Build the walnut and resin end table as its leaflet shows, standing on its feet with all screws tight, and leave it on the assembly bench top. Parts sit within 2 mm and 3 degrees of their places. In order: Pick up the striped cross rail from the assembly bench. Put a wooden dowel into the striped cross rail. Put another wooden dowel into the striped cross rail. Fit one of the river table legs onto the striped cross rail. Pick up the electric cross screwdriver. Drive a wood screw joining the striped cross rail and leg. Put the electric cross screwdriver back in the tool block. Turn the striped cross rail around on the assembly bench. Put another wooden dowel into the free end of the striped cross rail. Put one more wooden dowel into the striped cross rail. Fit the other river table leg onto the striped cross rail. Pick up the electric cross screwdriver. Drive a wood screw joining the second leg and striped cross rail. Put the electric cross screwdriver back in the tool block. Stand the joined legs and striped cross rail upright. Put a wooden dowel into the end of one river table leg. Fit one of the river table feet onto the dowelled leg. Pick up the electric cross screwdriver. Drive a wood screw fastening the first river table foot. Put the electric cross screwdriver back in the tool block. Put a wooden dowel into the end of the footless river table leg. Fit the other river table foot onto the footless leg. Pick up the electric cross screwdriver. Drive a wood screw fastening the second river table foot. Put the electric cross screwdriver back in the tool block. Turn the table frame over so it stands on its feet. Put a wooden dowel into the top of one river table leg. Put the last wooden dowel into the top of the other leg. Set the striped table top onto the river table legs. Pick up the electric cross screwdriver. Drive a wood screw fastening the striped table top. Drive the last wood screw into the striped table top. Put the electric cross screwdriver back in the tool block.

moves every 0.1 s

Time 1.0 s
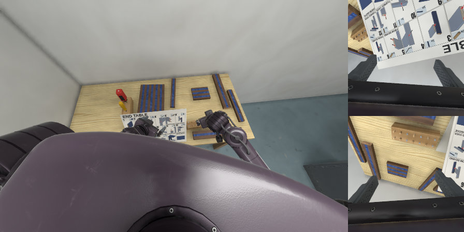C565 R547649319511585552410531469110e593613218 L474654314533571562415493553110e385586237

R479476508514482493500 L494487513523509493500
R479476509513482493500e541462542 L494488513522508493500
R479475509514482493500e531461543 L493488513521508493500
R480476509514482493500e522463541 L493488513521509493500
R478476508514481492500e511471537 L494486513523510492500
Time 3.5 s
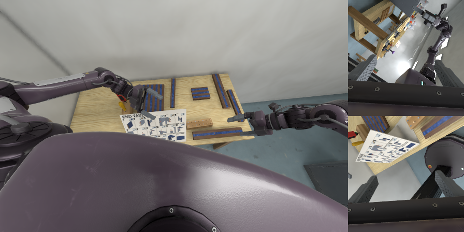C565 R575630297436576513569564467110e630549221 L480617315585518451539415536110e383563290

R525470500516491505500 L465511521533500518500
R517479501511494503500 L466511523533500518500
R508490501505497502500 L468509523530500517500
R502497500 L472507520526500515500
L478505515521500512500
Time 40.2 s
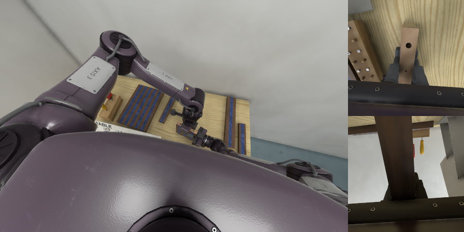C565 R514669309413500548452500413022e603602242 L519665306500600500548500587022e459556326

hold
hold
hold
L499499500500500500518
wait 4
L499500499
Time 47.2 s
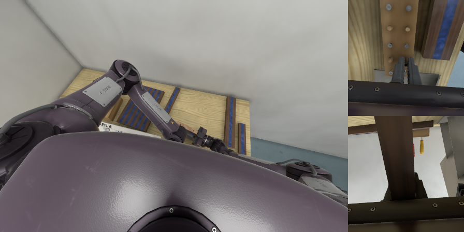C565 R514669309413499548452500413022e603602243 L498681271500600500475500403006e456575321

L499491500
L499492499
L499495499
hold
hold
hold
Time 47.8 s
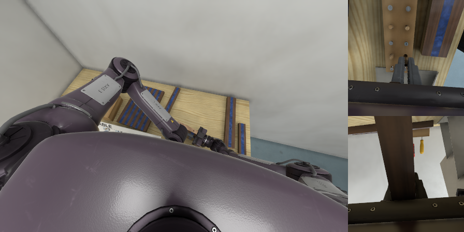C565 R514669309413499548452500413022e603602243 L498678271500600500475500403006e456574322

hold
hold
L499500500
hold
L499500500
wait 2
L502481502
L506462506500498500500
L516458517500494500500
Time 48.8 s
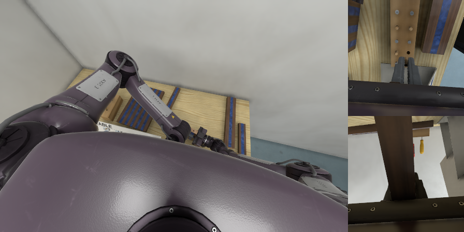C565 R514669309413499548452500412022e603602243 L501668273501600500478500403006e456569324

L527460527500490500500
L533462533500489501500
L535463535500489501500e513464504
L535463535500488500500e514462502
L534465534500489500500e514465500
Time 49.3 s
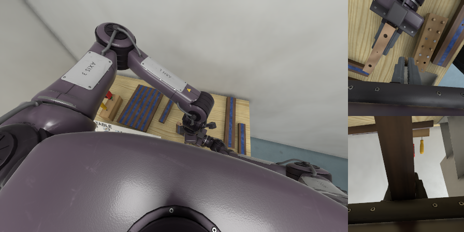C565 R514669309412499548452500412022e602602243 L519647292500600500499500400006e460552326

L530476531500490500500e515472497
L525490526501492499500e513484497
L514505515501495499500
L504514504
L499514499
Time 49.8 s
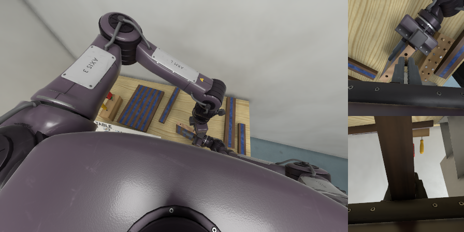C565 R514670309412499548452500412022e602603242 L529647301500600500509500400006e466546325

L498508499
L499504499
hold
hold
hold
hold
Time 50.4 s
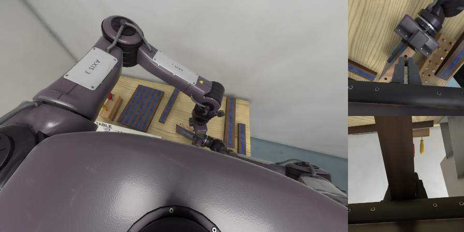C565 R514670309413499548452500413022e602603242 L529649301500600500509500400006e467548325

L497502500
L495505500
L496506500
L498505499
L499504499
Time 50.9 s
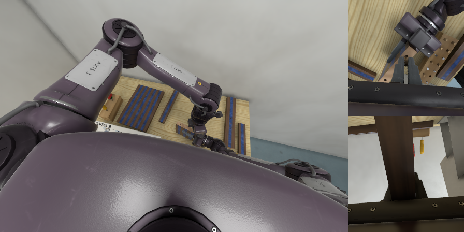C565 R514670309413499548452500413022e602603242 L528652301500600500509500400006e466549325

L499504499
L499504499
L499504499
L499504499
L499504500
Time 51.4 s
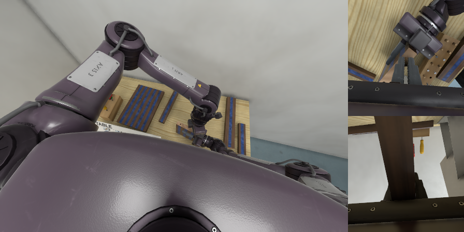C565 R514670309413499548452500413022e602603242 L528654301500600500509500400006e467551325

L498503500
hold
hold
L498504500
L498507500
L498508500
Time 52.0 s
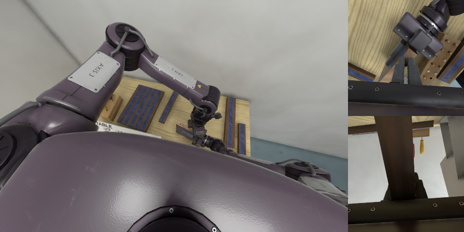C565 R514670309413499548452500412022e602603243 L528655302500600500509500400006e467551325

L498508499
L498506499
L498504499500500500514
L498503500500500500508
hold
hold
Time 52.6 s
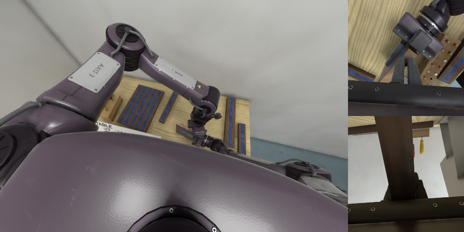C565 R514670309412500548452500412022e602603243 L528656302500600500509500400012e467552325

L498503499
hold
L499498499
L499492499
L499486499
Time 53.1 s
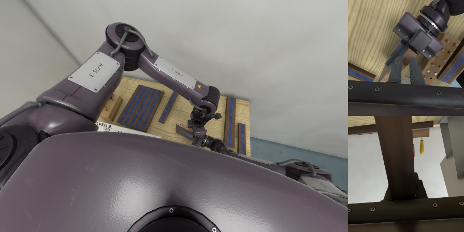C565 R514670309412500548452500412022e602603242 L528654301500600500509500400014e467551325

L499487500
L499491500
hold
hold
L499500499500500500486
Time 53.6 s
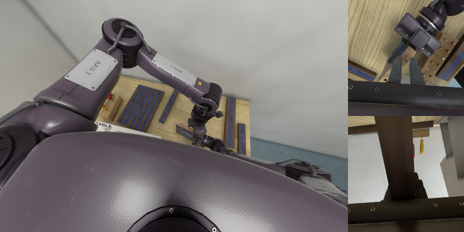C565 R514670309412499548452500412022e602603242 L528651302500600500509500400014e466549325

hold
hold
hold
hold
hold
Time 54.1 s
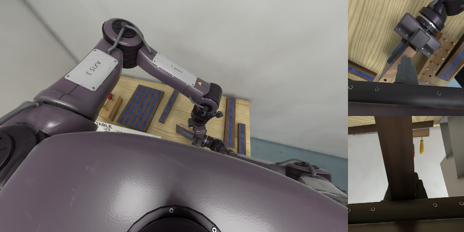C565 R514670309412499548452500412022e602603242 L528651301500600500509500400000e466549325

hold
L498504499
L498508499
L499509499
L498513499
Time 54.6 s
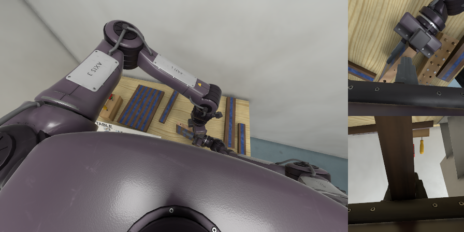C565 R514670309412499548452500412022e602603243 L528653302500600501509501400000e467550325

L499516500
L498516500
L498515499
hold
hold
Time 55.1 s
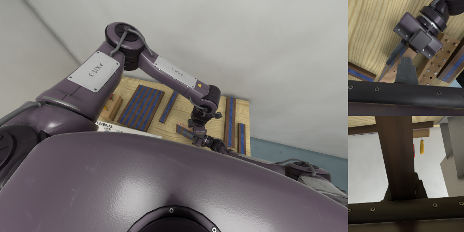C565 R515670310413500548452500413022e603603243 L528654302501600501509501400000e467551325

L498498499
R498499499500500500500 L495484497499501500520
L484484487500505500500
L470495475500510500500
L463511468500513500500
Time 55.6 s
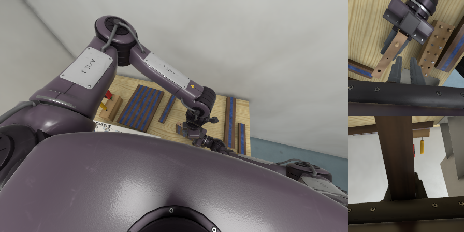C565 R514670309413500549451500413022e603602242 L519651294500600500499500400020e462548326

L462521468500513500500
L462526469500513500500
L464527471500512500500
L471529476500509500500
L480530482500507500500e500519498
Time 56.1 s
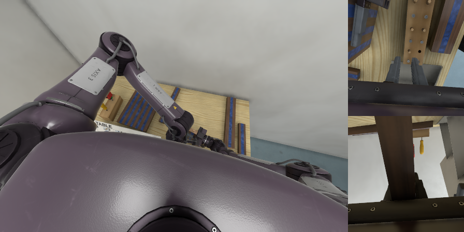C565 R514670309413500548452500413022e603602242 L502666280500600500478500403020e458557326

L490525491e502514498
L497518497
L499511499
L499507500
L499503499
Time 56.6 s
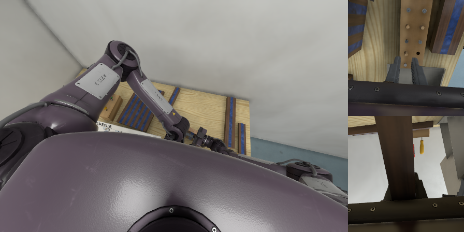C565 R514669309413500548452500413022e603602242 L500674278500600500476500403020e459563325

L499501499
hold
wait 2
L500505500
L499511500
L499515499e495515497
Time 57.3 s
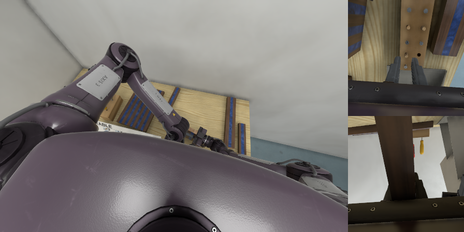C565 R514669309413500548452500413022e603602242 L500676279500600500476500403020e459564324

L499516499e490520496
L499515500e489518496
L499513500e491515496
L499510499e493512497
L499507499e493509498
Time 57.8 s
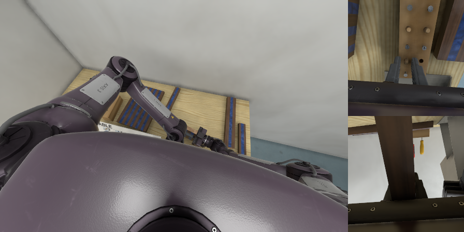C565 R514669309413500549451500413022e603602243 L500684278500600500476500403020e455574322

Le495505499
hold
L499500499
L499500499500500500480
hold
hold
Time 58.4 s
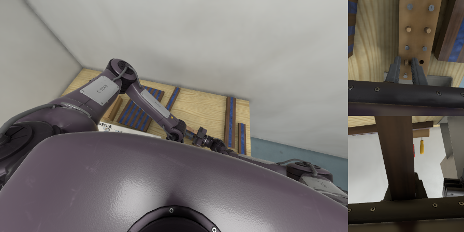C565 R514669309413500549451500413022e603602242 L500685279500600500476500403014e453575322

hold
hold
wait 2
L500498499
L500496499
L499494500
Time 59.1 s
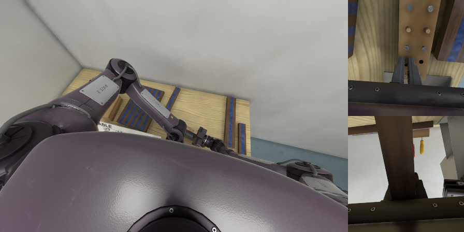C565 R514669309413500548452500413022e603602242 L500684278500600500476500403006e453575322

L499493500
L499492500
L499492499
L499492499
L499492499
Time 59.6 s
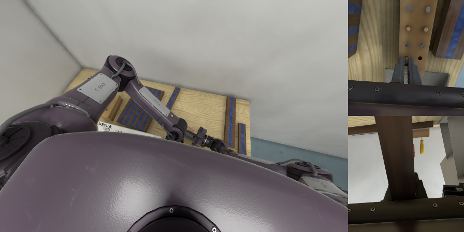C565 R514669309413500548452500413022e603602242 L500680279500600500476500403006e453572323

L499495499
hold
hold
L500482501
L501464505500499500500
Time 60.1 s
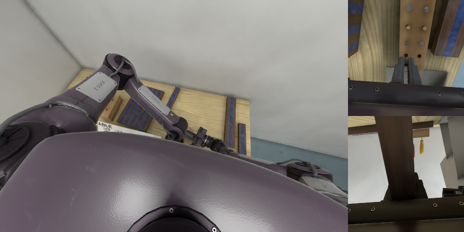C565 R514669309413500548452500413022e603602242 L500675279500600500476500403006e452570324

L504459518500495500500
L508460530500491500500
L511460537500488500500
L512461539500488501500
L512462540500488501500
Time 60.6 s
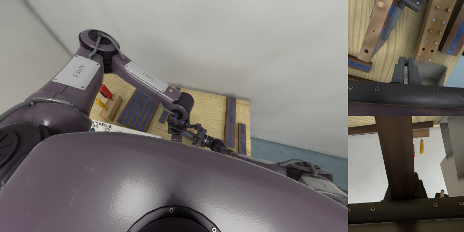C565 R514669309413500548452500413022e603602242 L505653295500600500492500400006e446555327

L512465538500489500500e496469502
L510479535500490500500e502472500
L508494528500492500500e503486500
L504507515501495500500
L501513505
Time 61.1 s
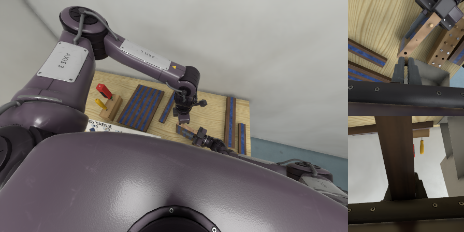C565 R514669309413500548452500413022e603602242 L510645311499600500509500400006e446545327

L499512499
L499507498500500499500
L499503499
hold
L499500499
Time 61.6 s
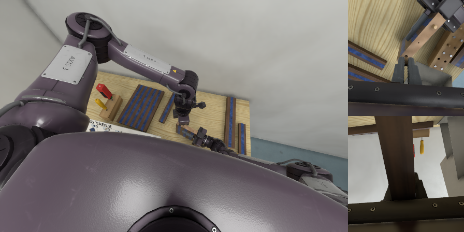C565 R514669309413500549451500413022e603602242 L510649312500600500509500400006e446547327

hold
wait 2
L497501499
L496503498
L496505498
L498505499
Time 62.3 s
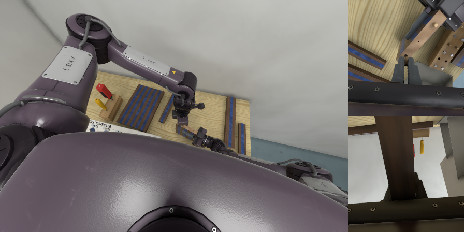C565 R514669309413500549451500413022e603602242 L509651311500600500509500400006e445548327

L499505500
L500504499
L499504499
L499505499
L499504499
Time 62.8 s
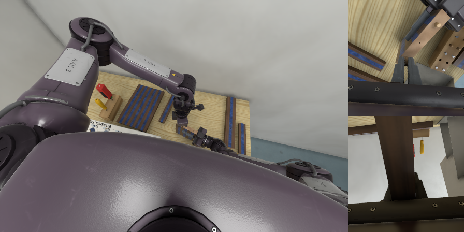C565 R514669309413500548452500413022e603602242 L509654311500600500509500400006e446550327

L499503499
hold
hold
hold
L499504499
L499506499
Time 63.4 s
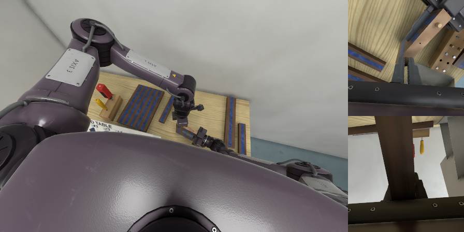C565 R514669309413500549451500413022e603602242 L509654312500600500509500400006e446550327

L499507499
L499507499
L499505499
L499503499500500500514
L499502499500500500508
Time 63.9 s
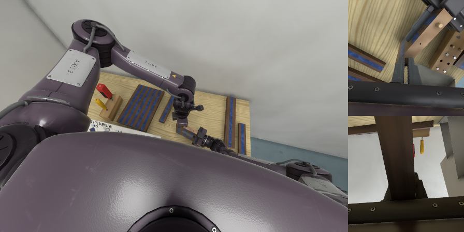C565 R514669309413500549451500413022e603602242 L509655312500600500509500400006e446551327

hold
hold
hold
hold
L499498499
L499492499
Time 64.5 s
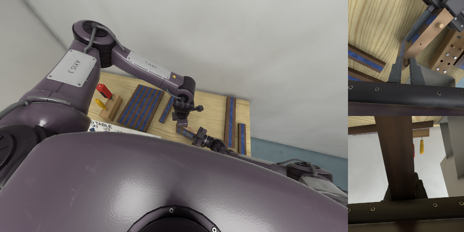C565 R514669309413500548452500413022e603602242 L509656311500600500509500400014e446551327

L499487499
L499487499
L499491500
hold
L499498499
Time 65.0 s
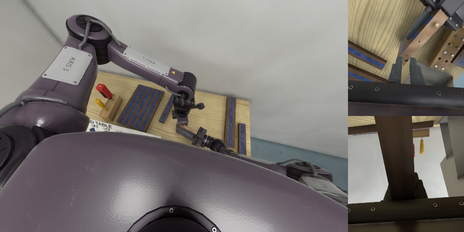C565 R514669309413500549451500413022e603602242 L509651312500600500509500400014e445548327

L499499499500500500486
hold
hold
hold
hold
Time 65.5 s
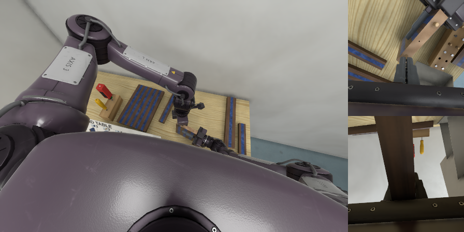C565 R514669309413500548452500413022e603602242 L509651311500600500509500400000e445548327

hold
L499500499
L499504499
L500508499
L500509499
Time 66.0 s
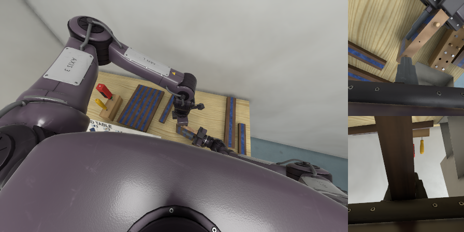C565 R514669309413499549451500413022e603602242 L509652312500600500509500400000e446549328

L500513499
L499515499
L499515499
L499515499
hold
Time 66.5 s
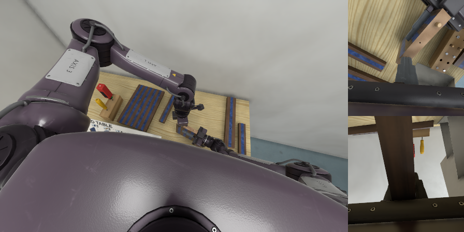C565 R515670310413499549451500413022e603603243 L510654312500600501509501400000e446550328

hold
L499507499
L499501499
L499495499
R499500499500500499528 L499491498
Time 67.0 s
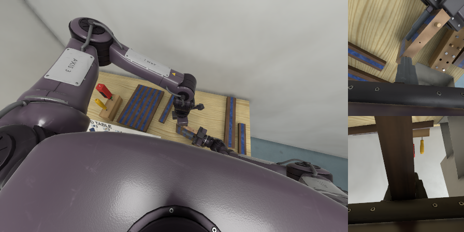C565 R514669309413500548452500413022e603602242 L509652311500600500509500400000e445550327

L499491498
hold
hold
hold
hold
hold
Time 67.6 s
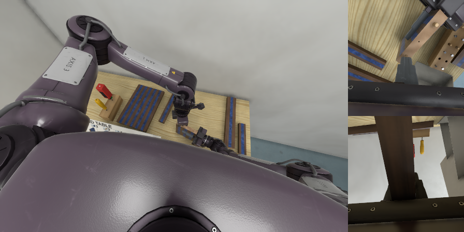C565 R514669309413500549451500413022e603602242 L509651311500600500509500400000e445549327

hold
hold
hold
hold
hold
R515499490 L496484501500499499500
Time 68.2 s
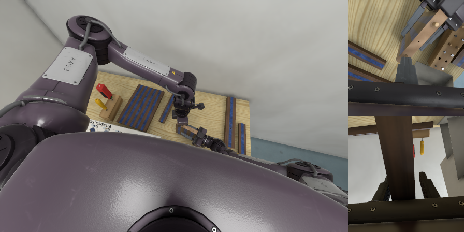C565 R515669308413500549451500413050e603602242 L509650311500600500509500400000e445549327

R532500481 L490469502499496498500
R543500474 L479470506496486492500e451486493
R548499472500500500540 L469479510492476486500e422497483
R548496477502499497540 L461483513490471483500e410503469
R545493486504497491540 L458483514489470483500
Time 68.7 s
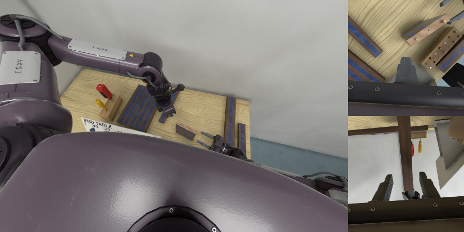C565 R540669296412503548452504412057e613594233 L494637317523597492544483412000e413545320

R537490500507495481540 L457484515487471484500
R531487513511493472528 L457484516484472485500
R528486520512492468500 L458483515482473485500
R528485522512492468500 L458483515481474486500
R527486522512491468500 L461485513482477487500
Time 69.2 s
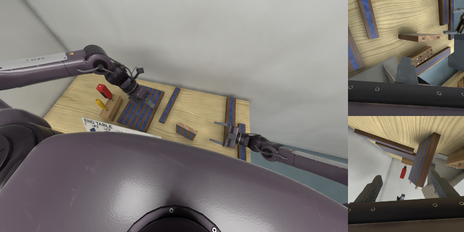C565 R557662305419541541477542412092e627569235 L472628326555582484570444455000e382548290

R527487523512490467500e508470498 L466487511482480489500
R529489524509486469500 L473489509485485492500
R531492525506481470500 L481491507490489494500
R533494526505480471500 L491496504495494497500
R534496527505480471500e495488529 L497499500
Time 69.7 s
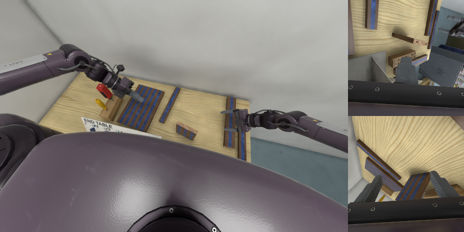C565 R575657318442577528532553422092e629554240 L461623330568571482569429483000e377548279

R534499526504478472500
R533502525502477473500
R533505525499476474500e481492549 L500499499500500500500
R533507525496474476500e474496553
R532510524495473477500e469502552 L500500499
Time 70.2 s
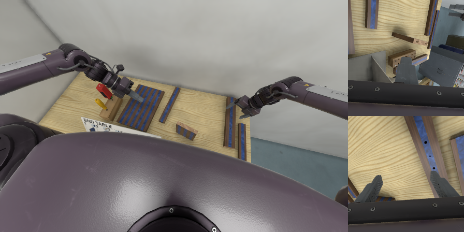C565 R594659332477597509584524451092e621549262 L461623329568571482569429483000e377548279

R530512524495474477500e464507549
R523519518496480482500e467515539
R515525512498487488500
R508528505499493494500
R502524502e486523509
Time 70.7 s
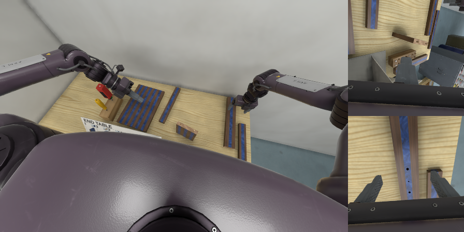C565 R604671340500600500597500476092e607555278 L461623329568571482569429483000e377548278

R500515498e493517504
R499505498e497508501
hold
hold
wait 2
L502499499
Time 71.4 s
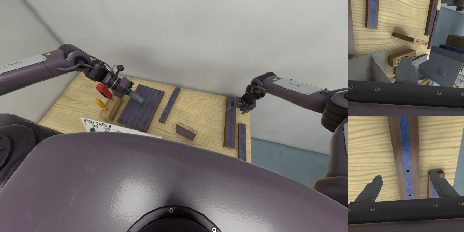C565 R603673340500600500597500476092e606559279 L461623329568571482569429483000e377548278

hold
hold
hold
R501508498
R503516498
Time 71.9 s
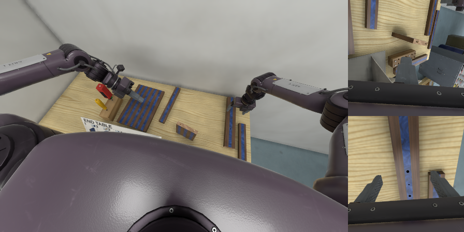C565 R603675340500600500597500476092e605560279 L461623329568571482569429483000e377548278

R502522498
R501524499
R500526498500500499500
R501525499
R501522499
